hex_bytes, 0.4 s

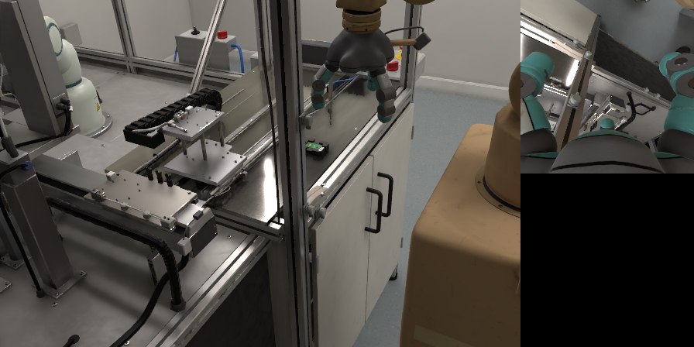R 139 385 804, -1 100 0, -53 -1 -85, 115, tips 0 -69 120, 59 34 120, -59 34 120. Camera 702, -4 55 83, 100 8 0

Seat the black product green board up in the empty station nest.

6EF3E1A008008008001C5800800800800800800800800800
